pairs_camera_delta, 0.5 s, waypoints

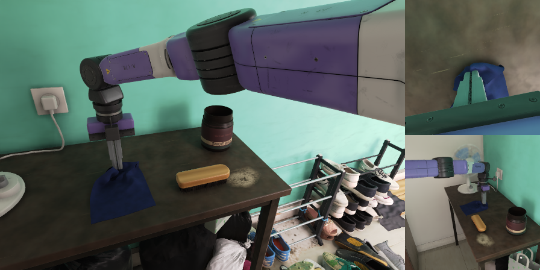R -243 83 687, -4 88 47, 93 -14 34, 2. Camera 443, 4 -88 -48

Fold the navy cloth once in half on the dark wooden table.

position x=+0 y=+0 z=+3 grip=+28
